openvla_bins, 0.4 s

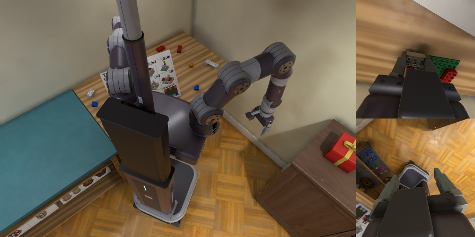R 417 38 1191, 0 55 84, 43 76 -50, 94. L -280 -312 1541, 0 55 84, -75 55 -36, 46. Base. Camera 1148, 0 -55 -83

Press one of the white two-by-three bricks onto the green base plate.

128 128 128 128 128 128 255 124 127 129 128 127 127 99 128 128 128
